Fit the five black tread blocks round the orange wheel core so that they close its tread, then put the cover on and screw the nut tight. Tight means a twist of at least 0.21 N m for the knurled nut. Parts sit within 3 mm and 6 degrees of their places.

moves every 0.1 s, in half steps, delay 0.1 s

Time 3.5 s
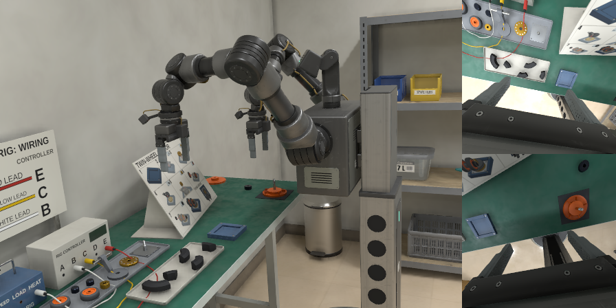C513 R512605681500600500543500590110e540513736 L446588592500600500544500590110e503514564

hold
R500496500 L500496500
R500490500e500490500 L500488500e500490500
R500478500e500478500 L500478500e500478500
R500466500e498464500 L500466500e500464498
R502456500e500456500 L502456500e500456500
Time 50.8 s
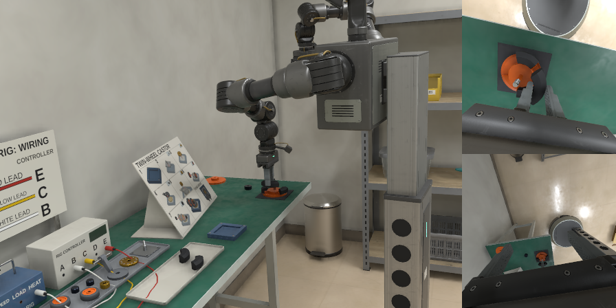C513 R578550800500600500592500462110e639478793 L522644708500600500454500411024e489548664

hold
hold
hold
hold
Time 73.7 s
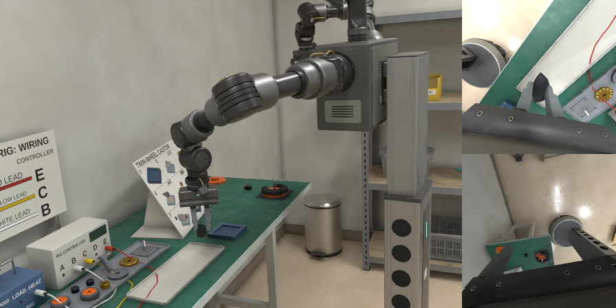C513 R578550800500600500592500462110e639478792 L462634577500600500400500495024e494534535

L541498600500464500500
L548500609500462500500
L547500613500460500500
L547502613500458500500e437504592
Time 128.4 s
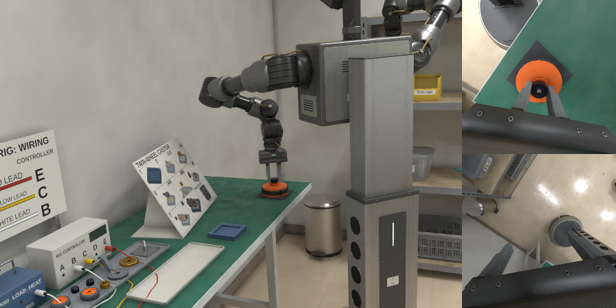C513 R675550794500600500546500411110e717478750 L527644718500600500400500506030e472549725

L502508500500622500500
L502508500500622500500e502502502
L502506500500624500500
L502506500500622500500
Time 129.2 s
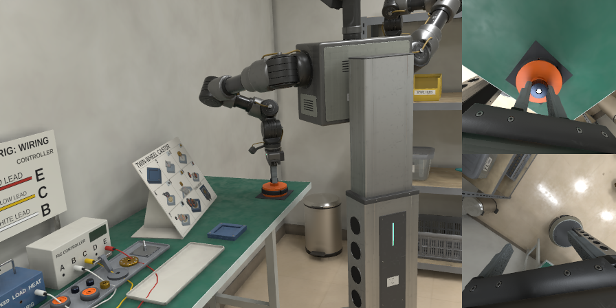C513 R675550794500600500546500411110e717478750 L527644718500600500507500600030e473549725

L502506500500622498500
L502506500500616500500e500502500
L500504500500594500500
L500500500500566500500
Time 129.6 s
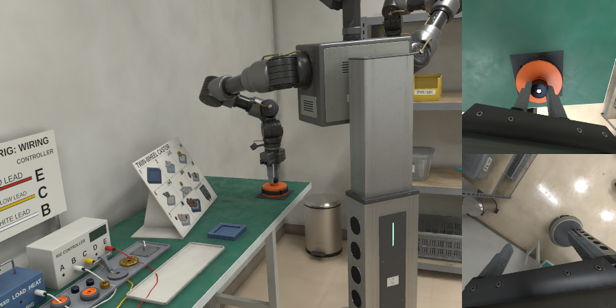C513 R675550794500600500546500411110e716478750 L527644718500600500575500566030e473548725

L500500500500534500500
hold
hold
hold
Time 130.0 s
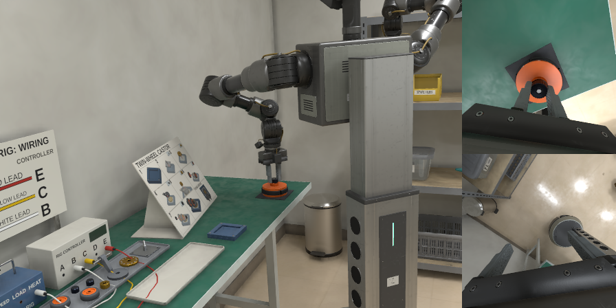C513 R675550795500600500546500411110e717478750 L527645718500600500591500541030e473548725

L500500500500500500514
L500500500500500500508
hold
hold
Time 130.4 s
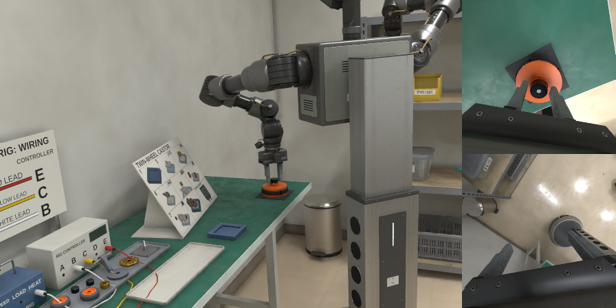C513 R675550795500600500546500411110e717478750 L527645718500600500591500541040e473548725

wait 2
L500500500500492500500
L500500500500476500500
L500500500500448500500
L500500500500414500500e498498502
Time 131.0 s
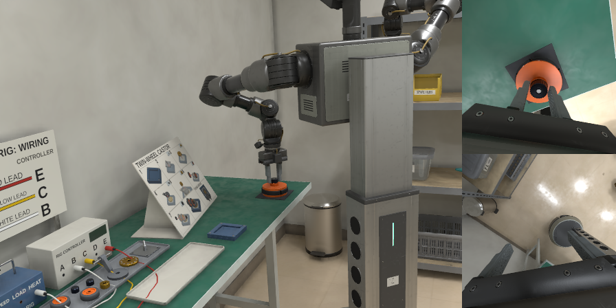C513 R675550795500600500546500411110e717478750 L527644718500600500589500546038e473548725

L500500500500388500500
L500500500500376500500
L500500500500374500500e498500500
L500500498500374500500
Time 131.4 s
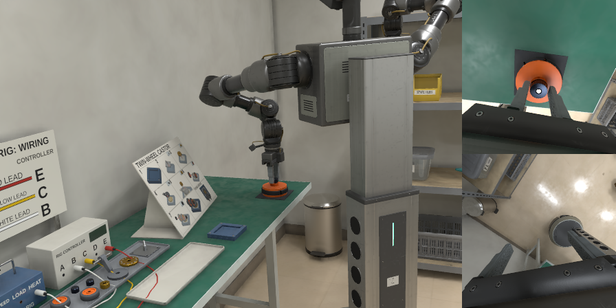C513 R675550795500600500546500411110e716478750 L527644718500600500543500590038e473548725

L500500498500374500500
L502500500500374500500
L500500500500376500500e500500500
L500500500500376500500
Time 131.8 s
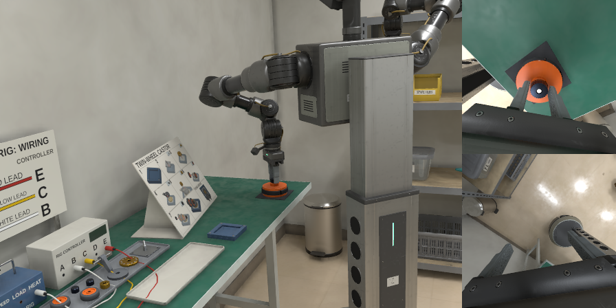C513 R675550795500600500546500411110e716478750 L527645718500600500461500592038e472549725

L500500500500374500500
L500500500500372500500e500500500
L500500500500374500500
L500500500500374500500
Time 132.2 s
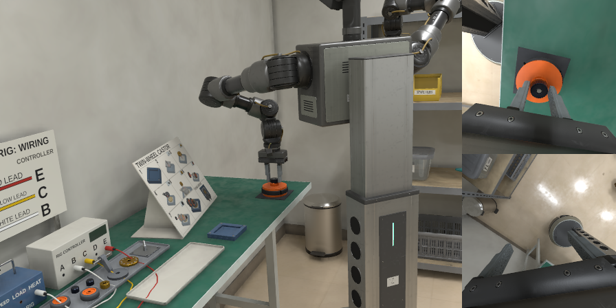C513 R675550795500600500546500411110e716478750 L527645718500600500406500535038e472549725

L500500500500374500500
L500500498500376500500e502498502
L500500498500374500500
L500498500500376500500
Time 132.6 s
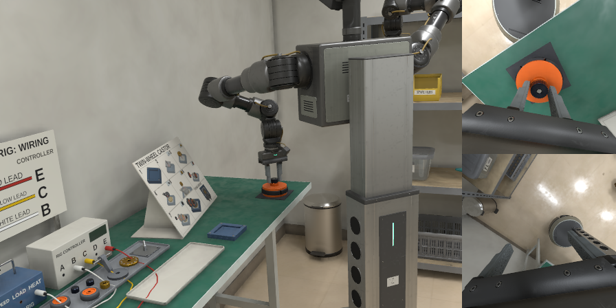C513 R675550795500600500546500411110e716478749 L527645718501600500411501454038e472549724

L500500500498374500500
L500500500498376500500
L498500500500374500500e502500500
L498500500500374500500
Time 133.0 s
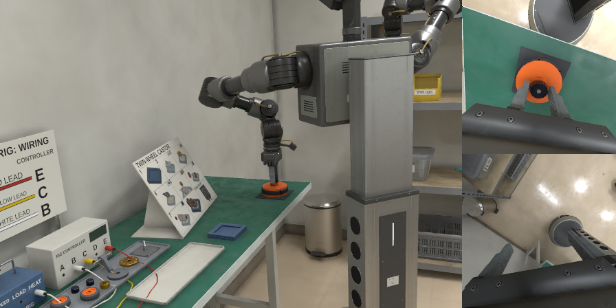C513 R675550795500600500546500411110e716478749 L527645718501600500473500404038e472550724

L500500500500374500500
L502500500498374500500
L500500500498376500500e504498503
L500502500498374500500
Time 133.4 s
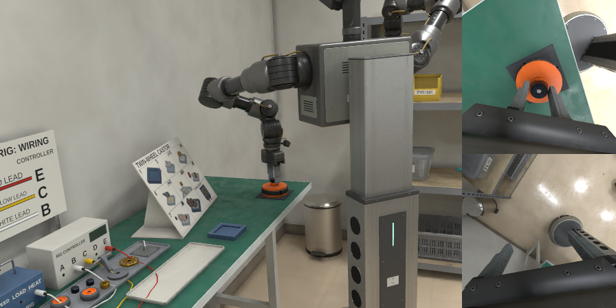C513 R675550795500600500546500411110e716478749 L527644718500600500553500415038e472550724

L500500500500390500500
L502500500500420500500
L500500498500454500500
L500500498500480500500
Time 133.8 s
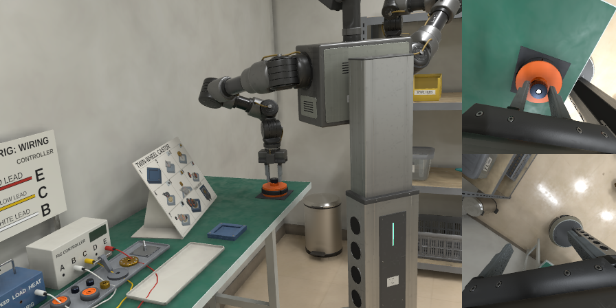C513 R675550795500600500546500411110e716478749 L527645718500600500595500470038e472550724

L500500500500494500500
L500500500
L500500500500500500462
hold
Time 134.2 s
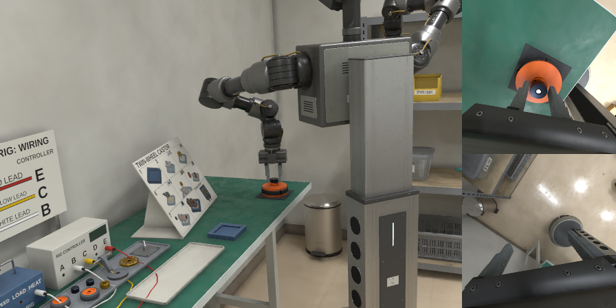C513 R675550795500600500546500411110e716478749 L527645718500600500598500479038e472550724

hold
hold
hold
hold
L500504498500508500500
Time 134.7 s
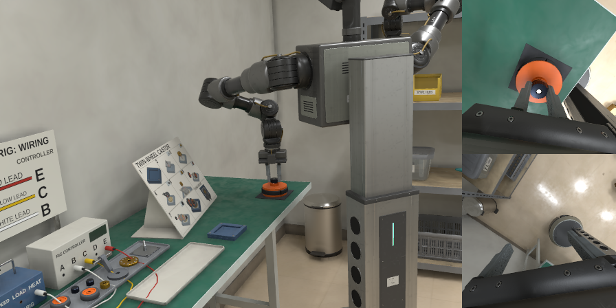C513 R675550795500600500546500411110e716478749 L527645718500600500598500479030e472550724

L500512498500524500500
L500516498500552500500
L500516498500586500500e502508498
L500516498500610500500
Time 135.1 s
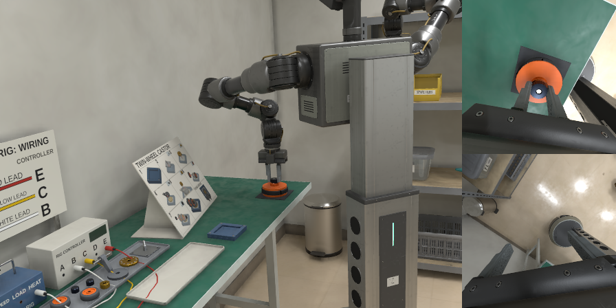C513 R675550794500600500546500411110e716478749 L527645718500600500591500459030e472550724

L500516498500622500500
L500516500500622500500
L500516500500624500500e502508500
L500516500500622500500
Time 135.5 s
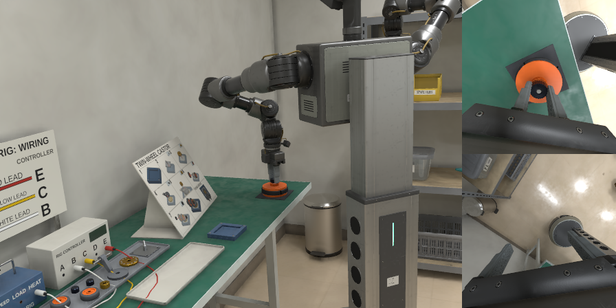C513 R675550794500600500546500411110e716478750 L527645718500600500536500407030e472550724

L500514500500622500500
L500514500500622500500e502508500
L500514500500624500500
L500514500500626500500
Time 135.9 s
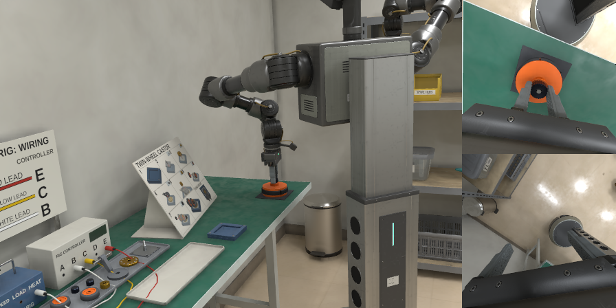C513 R675550794500600500546500411110e716478750 L527645718500600500459500409030e472549725

L500514500500624500500e500508500
L500514500500624500500
L500514502500622500500
L500514502500624500500e500506500
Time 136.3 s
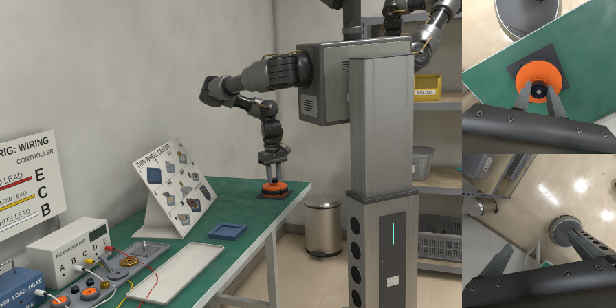C513 R675550794500600500546500411110e717478750 L527645718500600500406500467030e473549725

L500514502500624498500
L500514502500622498500
L500514502500624500500e502508500
L500514500500624500500
